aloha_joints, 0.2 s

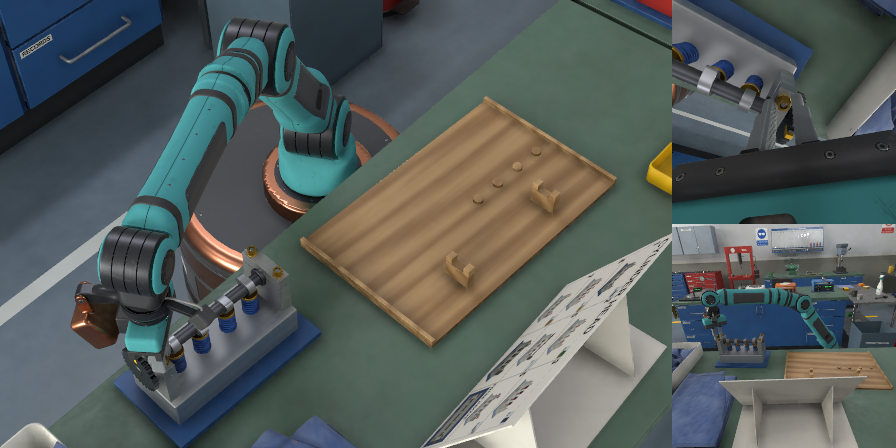R joints 78 30 53 0 97 81, 245 -860 168, 0 0 -100, 36 -93 0, 18. Camera 889 -1549 1533, -29 57 -77, 90 43 -2
[1.360, 0.523, 0.920, 0.000, 1.690, 1.417, 0.17]

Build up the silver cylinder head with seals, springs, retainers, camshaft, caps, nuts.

[1.360, 0.524, 0.912, -0.001, 1.698, 1.295, 0.25]
